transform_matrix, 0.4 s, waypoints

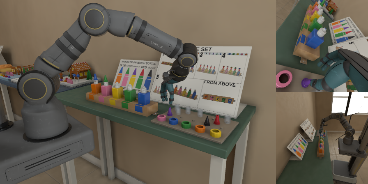R 485 -153 70, 0 1 -100, 34 94 1, 33, tips 13 17 105, 20 62 105, 5 62 105. Base. Camera -98 -661 329, 62 74 -28, 76 -65 -4
matrix: -0.940 0.342 -0.003 0.485 0.342 0.940 0.011 -0.153 0.007 0.009 -1.000 0.070; gripper: 0.033; thumb: 0.013 0.017 0.105; index: 0.020 0.062 0.105; middle: 0.005 0.062 0.105
base: 0.000 0.000 0.000

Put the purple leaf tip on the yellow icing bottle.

matrix: -0.934 0.356 0.002 0.487 0.356 0.934 0.006 -0.161 0.001 0.007 -1.000 0.057; middle: 0.005 0.062 0.106
